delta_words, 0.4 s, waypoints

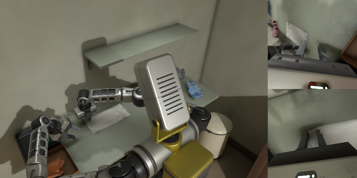R -274 902 897, -9 98 17, 80 -3 60, 28. L -298 852 755, 53 74 40, -59 67 -45, 40. Base. Camera 917, 0 60 80, 100 0 0

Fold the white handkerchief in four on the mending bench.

R right 2 away 2 tipaway 0 close 9 L left 1 up 1
